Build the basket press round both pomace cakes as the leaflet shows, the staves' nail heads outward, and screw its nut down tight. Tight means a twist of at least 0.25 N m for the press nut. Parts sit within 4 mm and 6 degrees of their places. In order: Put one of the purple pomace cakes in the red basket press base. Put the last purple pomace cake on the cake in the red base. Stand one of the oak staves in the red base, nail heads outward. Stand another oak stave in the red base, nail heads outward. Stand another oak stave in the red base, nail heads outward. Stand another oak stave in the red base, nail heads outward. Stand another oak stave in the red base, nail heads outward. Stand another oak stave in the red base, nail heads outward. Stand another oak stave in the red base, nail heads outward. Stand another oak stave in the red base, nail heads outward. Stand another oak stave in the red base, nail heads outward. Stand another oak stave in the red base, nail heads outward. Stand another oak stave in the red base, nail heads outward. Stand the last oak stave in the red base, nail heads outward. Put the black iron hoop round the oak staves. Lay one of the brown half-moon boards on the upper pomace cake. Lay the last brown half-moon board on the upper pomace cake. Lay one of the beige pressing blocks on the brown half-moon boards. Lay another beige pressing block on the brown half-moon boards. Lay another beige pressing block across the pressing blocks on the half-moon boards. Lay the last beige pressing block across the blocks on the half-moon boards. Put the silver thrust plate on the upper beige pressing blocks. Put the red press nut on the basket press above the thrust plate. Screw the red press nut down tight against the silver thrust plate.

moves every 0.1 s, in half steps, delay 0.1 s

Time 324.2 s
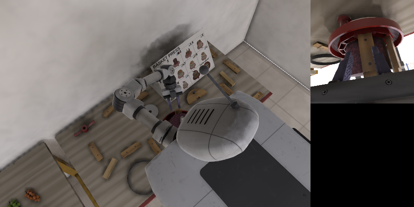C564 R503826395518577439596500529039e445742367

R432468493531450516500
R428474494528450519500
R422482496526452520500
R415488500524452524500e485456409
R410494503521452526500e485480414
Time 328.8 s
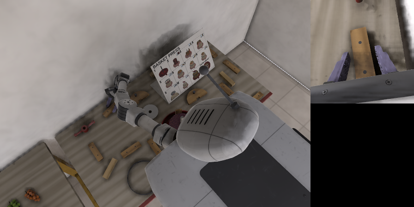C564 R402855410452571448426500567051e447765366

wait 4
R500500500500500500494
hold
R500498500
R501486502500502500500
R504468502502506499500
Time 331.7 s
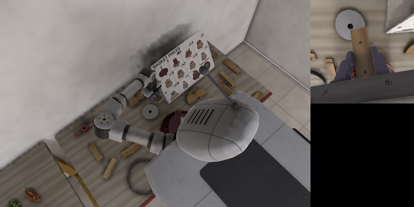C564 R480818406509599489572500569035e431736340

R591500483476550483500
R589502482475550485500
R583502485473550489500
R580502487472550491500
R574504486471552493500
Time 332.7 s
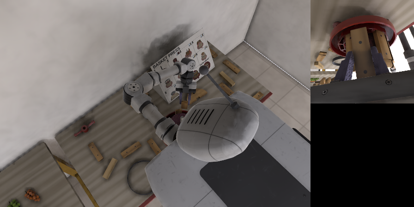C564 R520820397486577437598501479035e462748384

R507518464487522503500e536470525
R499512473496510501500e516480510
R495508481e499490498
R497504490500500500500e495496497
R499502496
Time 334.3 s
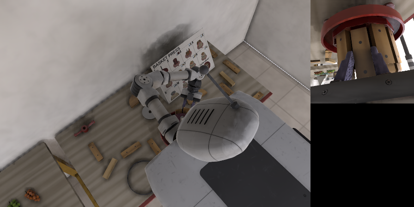C564 R520826388475570433594500465035e466745387

R500512500
R500512500
R499512498
R499512498
R500512500
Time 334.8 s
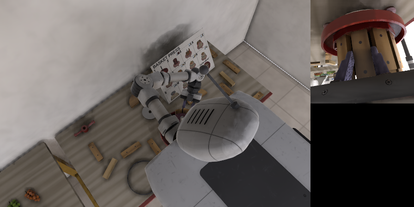C564 R520830388475570434594500465035e466747387

R500510500
R500508500
R499506498
R499506498
hold
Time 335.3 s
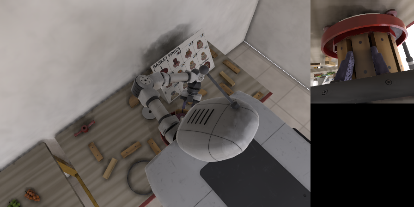C564 R520832388475570434594500465035e467748388

hold
R500502500500500500514
R500502500500500500504
R501500502
R506498513
R513492528502502499500
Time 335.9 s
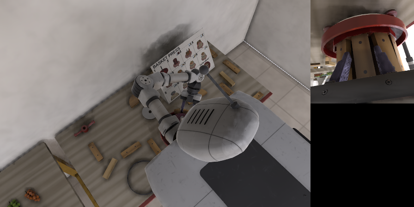C564 R520832389475570433594500465041e468749388

R524484545510516497500
R532482559519532492500
R538490557526544484500
R542502548529550479500
R548510543530554476500
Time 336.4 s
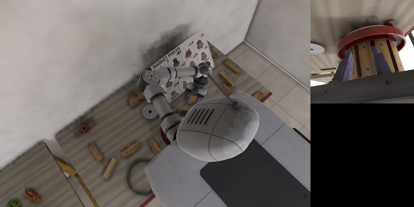C564 R528829402467582452581499442039e476744393

R552514543525554474500
R558514546523552471500
R565514548522552470500
R569516547518554468500
R572516547514552466500
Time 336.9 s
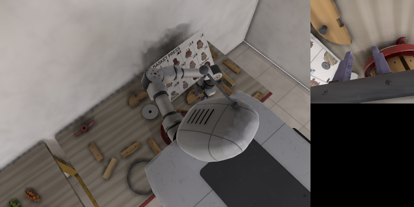C564 R544833414476596488543499410039e480744395

R572516547509552464500
R572514547507552464500
R573512546504552463500
R574512541499552464500
R571510537495552463500
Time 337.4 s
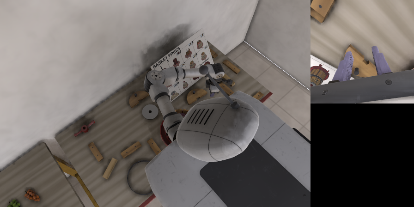C564 R564837427506600499494499400039e482753395

R567510536491552464500
R562508532487552464500
R560506529485552466500
R553506524484552467500
R545508518482550471500
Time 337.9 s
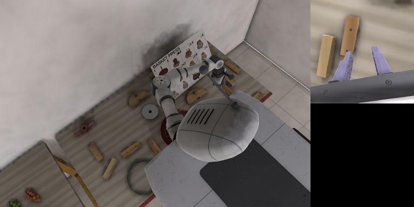C564 R582839436533592478447499415039e493768397

R534514514481544477500
R525518508485536481500
R514520504491522489500
R505520503496510495500
R501512502499504498500
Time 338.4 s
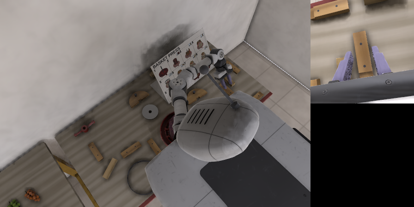C564 R590843439537581454422499437039e511775398

R500506500
hold
hold
R502504499500500500512
R504508499
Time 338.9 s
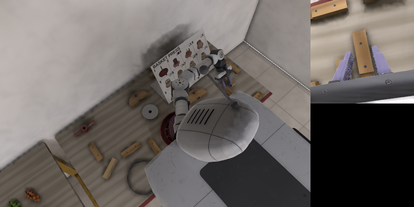C564 R590844439537581454422500438039e511776398

R507516497
R508524494
R508530494
R506530495500498500500
R503528497
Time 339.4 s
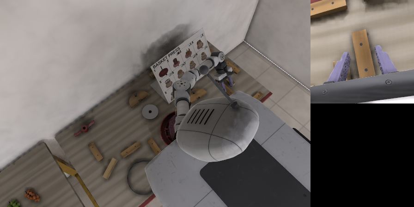C564 R592850438537581453422500438051e514779397

R502522499
R500514500
R501510502
hold
hold
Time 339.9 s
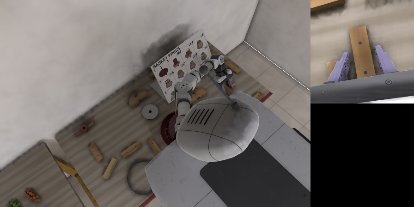C564 R592855438537581454422500437051e516780396

hold
R500500500501500502480
hold
R500500500500500500500
hold
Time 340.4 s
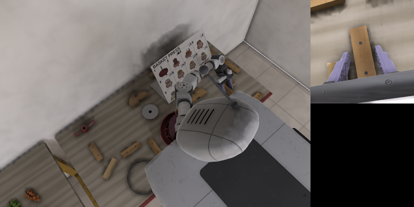C564 R592855438537581454422500437041e516780396

hold
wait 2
R499500498500500500494
R500494500
R500482500
R500462500508498507500
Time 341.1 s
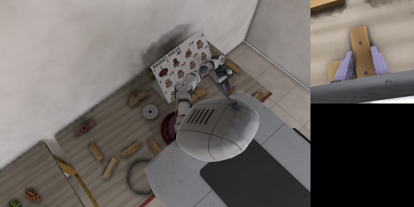C564 R592854438537581454422500437035e516780396

R494446499518492516500
R488444494527488524500
R482454491532484530500
R480460488536482535500
R478458482536482538500
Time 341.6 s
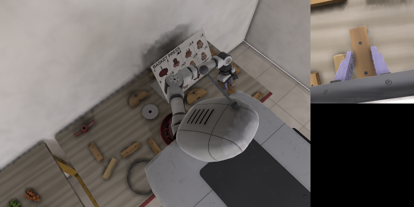C564 R588840436519596481430500428035e502763400

R476452480534484539500
R476450480533482540500
R478450482531482542500
R478454482530482543500
R480462485524484540500
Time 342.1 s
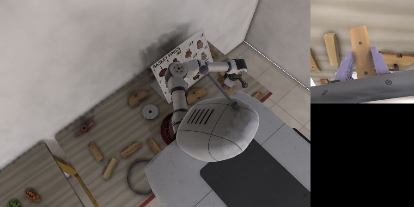C564 R582827431482598513443500418035e509741402

R486472489519488533500
R491480492516490526500
R493488495511494517500
R497494497505496509500
R499498498
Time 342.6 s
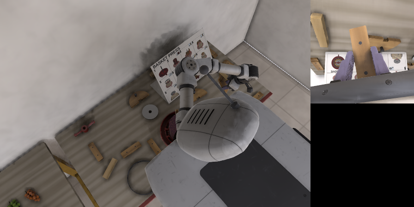C564 R579822429461589522450500413035e519736402

hold
hold
B499501500
B497505500
B494511500
B491517500
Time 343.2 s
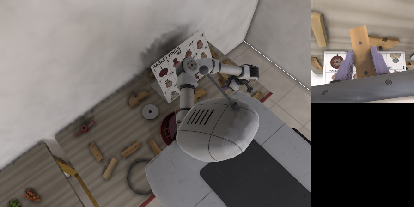C564 R579822427461589522450500413035e519736399

B487523500
B484528500
B482532501
B481535501
B479538500
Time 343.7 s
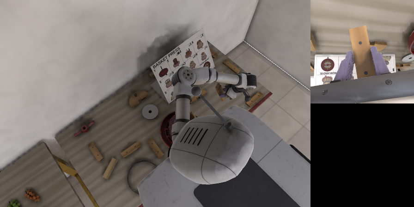C564 R572822412461589522450500413035e512736383

B478540500
B477541500
B477541501
B477541501
B478540500
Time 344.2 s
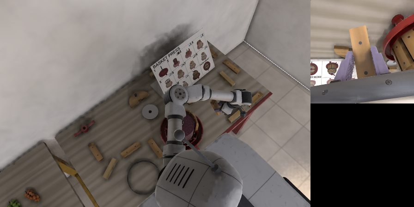C564 R562822388461589522451500413035e502736359

B479538500
B481535500
B483531500
B485526500
B487522501
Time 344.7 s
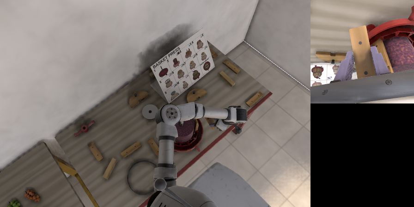C564 R555822370461589522451500413035e495736343

B490517501
B494511500
B497505500
hold
hold
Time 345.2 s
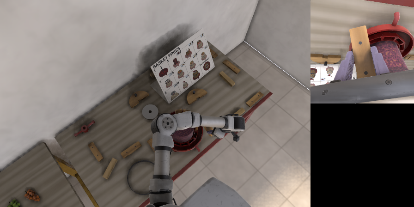C564 R551822361461589522451500413035e492736334

hold
hold
R497500500504498505500
R495500497507496512500
R489498493512492524500
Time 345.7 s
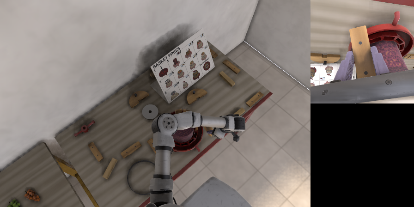C564 R551822361457587524452500412035e494736334

R481498489516486533500
R477498488520484540500
R473500486520484543500
R461506496515488534500
R451512509508492522500
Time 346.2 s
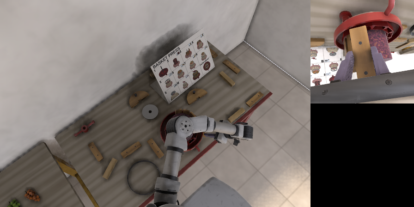C564 R544822358428563528464500407035e509739332

R456510512503496510500
R469508510
R484506505
R493502503
R497500503
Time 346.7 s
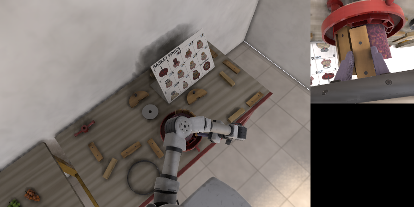C564 R536824360425559528465500406035e506740333

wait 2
R500500500
hold
R497502497501500502500
R495506494
R494508492
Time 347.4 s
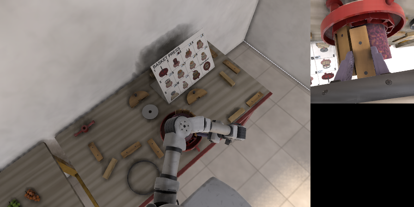C564 R535825360424559528465500406035e506740333

R495508497
R494508499
R497508500
R500510500
R502512499
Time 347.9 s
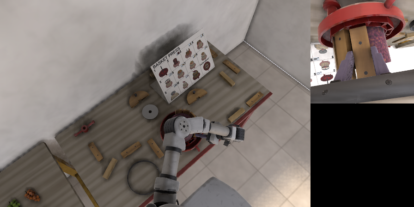C564 R534827360424559528465500406035e505742333

R500512500
R500512500
R500512500
R500512500
R500512500
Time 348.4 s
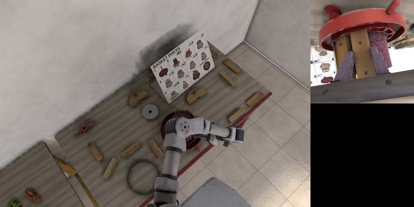C564 R534830360424559528465500406035e506744333

R500512500
R500510500
R500506500
R500506500
hold
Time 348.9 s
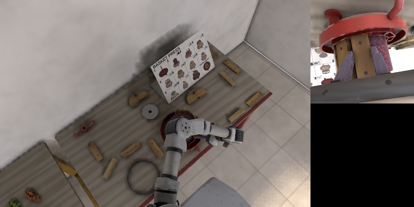C564 R534832360424558528465500406035e507745333

hold
R500500500500500500500
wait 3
R500500500500500500515
R500502500500500500504
R504500499
R518498493499500498500
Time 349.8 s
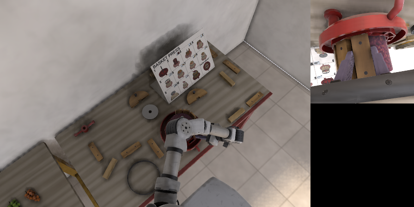C564 R535832359424558528465500406035e507745333

R526494479498502494500
R524486450495506484500
R509488428490510472500
R483500416484512464500
R459510415479514458500
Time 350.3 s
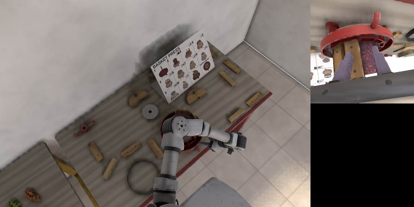C564 R538831345438573528459500409039e498740334

R445514419476516455500
R435514429476516455500
R427516438473516457500
R420516449470518457500
R416514460470518457500
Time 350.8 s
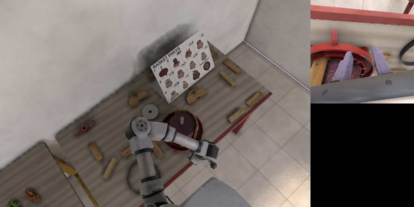C564 R520835327477596515445499417039e455735327

R412514474469516458500
R407514487467516460500
R409512502469518461500
R412510515467518462500e403524393
R416508527465518464500e435550419
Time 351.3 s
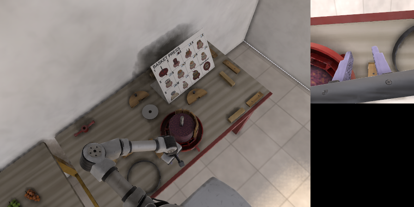C564 R495838325514598486432499427039e417736297

R420508541464518465500
R428508553465518466500
R438506563464516468500
R451508563466516471500
R463514556472514479500
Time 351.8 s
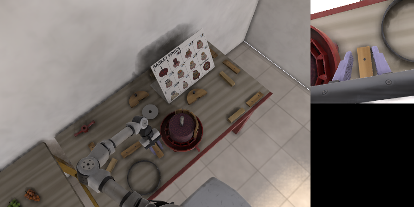C564 R477840340538579452421500438039e415755296

R473520543481510487500
R485522525489506493500
R494518512
R499510506498502501500
hold
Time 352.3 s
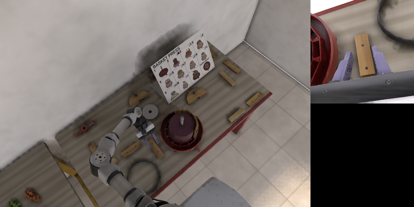C564 R473845346541571442418500442039e422763303

hold
hold
R502504499500500500512
R503508497
R505516493
R505522491
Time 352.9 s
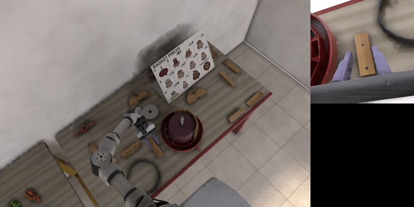C564 R474846346540571442418499442039e422764303

R504528492502500499500
R502530496
R502528499
R502522499
R502514499
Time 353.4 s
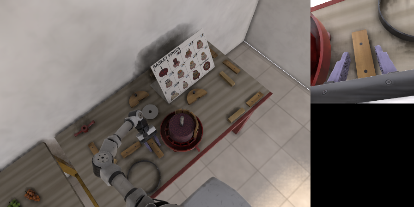C564 R474853345541571442418500442051e423768303

R502508499
hold
R500502500
hold
hold
R500500500500500500480
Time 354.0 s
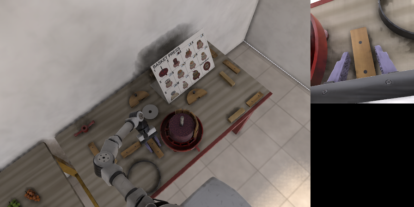C564 R475855344541571442418500442051e424769303

hold
hold
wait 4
R500500500500500500494
R500496500
R500486497501500502500
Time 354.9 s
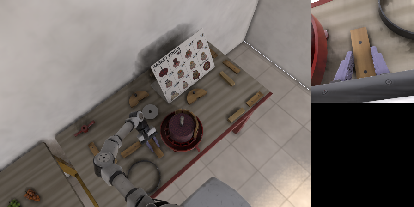C564 R475855344541571442418500442035e424769303

R502472490504500505500
R509460467512500508500
R515456442523498515500e447424450
R524464421530498522500e447414440
R535474413534498526500
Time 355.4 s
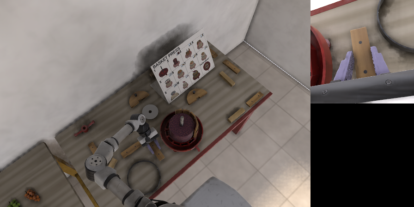C564 R477846335534581452419500442035e413754293

R548476420538498528500
R560474431540498530500
R572470447540498530500
R581468460540498530500e553448568
R585466478541498531500e575476593
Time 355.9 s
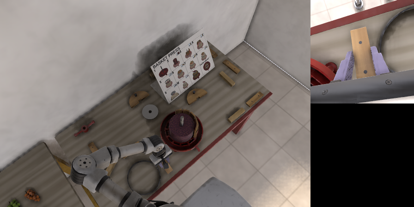C564 R492839317509599487420499440035e417733297

R586464498542498530500
R586462518542496530500
R586462530541496531500
R585466547541496531500
R579470562541498531500
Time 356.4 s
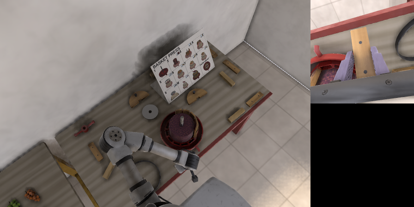C564 R516829319480595525421500438035e454732326

R570474577538498531500
R558478587537498529500
R533488589529498523500
R511498584521500516500
R495504561512500508500
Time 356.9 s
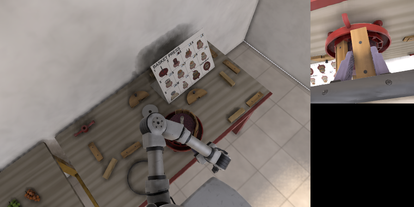C564 R531823341457574552423500436035e484731333

R489508537504500505500
R489506519501500502500
R493504508
hold
hold
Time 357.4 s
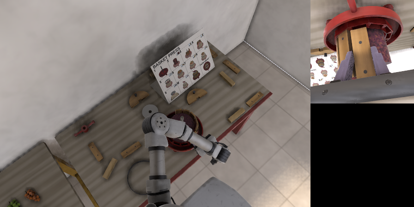C564 R529824348455571555423500436035e483732333

hold
R497500503
R494500505
R492502506
R494504505
R495506504
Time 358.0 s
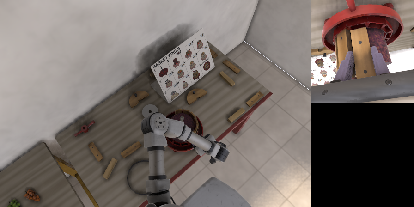C564 R528825349455571554423500436035e482731333

R498508501
R500510500
R502512499
R502512499
R500512500
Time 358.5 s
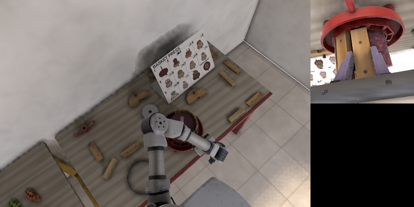C564 R528827350455571555423500436035e482733333

R499512498
R499512498
R500512500
R500512500
R499508498
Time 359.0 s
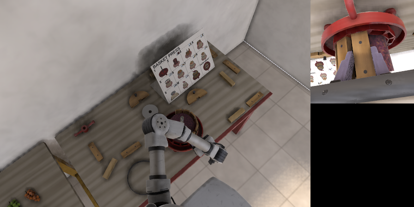C564 R528831350455571555423500437035e483736334

R499506498
hold
hold
R499502498498498501514
R499502498498498501504
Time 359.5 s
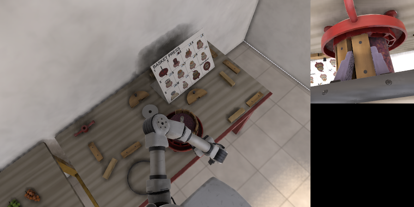C564 R528832350455571555423500437035e484736334

hold
R505498491
R512494477
R503486456497488497500
R481482435495472494500
